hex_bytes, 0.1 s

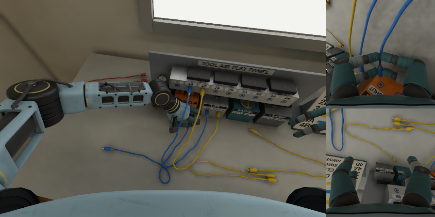R 448 426 183, 0 100 0, -100 0 0, 112, tips 19 -66 131, 19 66 131, -19 66 131, -19 -66 131. L 109 586 274, 56 83 -8, -81 56 17, 0, tips 19 7 109, 19 -8 109, -19 -12 109, -19 11 108. Base. Head 0 60. Camera 616, 0 86 50, 100 0 0

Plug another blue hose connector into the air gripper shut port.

8008008008008008000008008008008008008008008008008008008007FF808806800800800FFC800800800800800800800800800800800800800800800800800
